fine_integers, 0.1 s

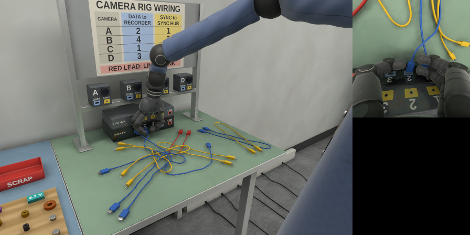R 945 -68 828, 12 15 -98, -3 99 15, 22, tips 0 -23 159, 15 21 160, -15 22 160. Base. Camera 63 336 1296, 78 -50 -38, -53 -85 2
94528,-6760,82837,-285,30104,2268,2225,0,-2331,15896,1517,2114,16010,-1517,2175,16006,0,0,0

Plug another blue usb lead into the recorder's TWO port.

94519,-6935,82556,-283,30105,2267,2279,0,-2277,15891,1517,2080,15961,-1517,2211,16023,-2,-1,0
